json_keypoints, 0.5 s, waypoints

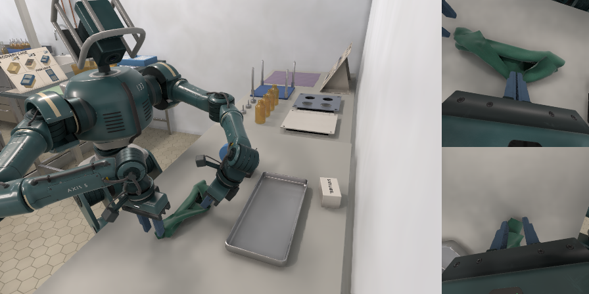R 438 -190 917, -3 12 -99, -96 -26 0, 30. L 472 -29 909, -54 -15 -83, -27 96 0, 2. Base. Camera 933 -485 1440, -57 67 -48, 77 63 -5
{"right": {"points": [441.6, -204.6, 1036.2, 461.9, -183.9, 917.1, 413.5, -197.1, 917.1]}, "left": {"points": [537.5, -10.6, 1007.8, 469.5, -18.1, 908.6, 475.3, -39.0, 908.6]}, "base": [0.0, 0.0, 0.000]}

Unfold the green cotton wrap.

{"right": {"points": [441.9, -201.9, 1018.2, 462.2, -181.1, 899.1, 413.8, -194.3, 899.1]}, "left": {"points": [537.0, -10.8, 1008.0, 469.1, -17.0, 908.5, 475.5, -40.2, 908.5]}, "base": [0.4, -0.4, 0.000]}
